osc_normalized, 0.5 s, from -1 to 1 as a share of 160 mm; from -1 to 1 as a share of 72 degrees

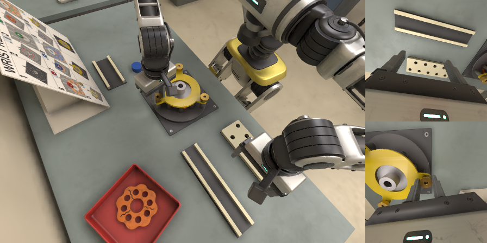R 435 70 85, 1 -1 -100, 95 30 1, 29. L 324 400 132, 0 0 -100, 11 -99 0, 99. Base. Camera 547 384 566, -27 -37 -89, -89 45 8

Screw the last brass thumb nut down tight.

[-0.002, -0.001, -0.003, -0.001, 0.003, 0.286, 0.28, 0.000, 0.000, 0.000, 0.000, 0.000, 0.000, -0.81, 0.000, 0.000, 0.000]
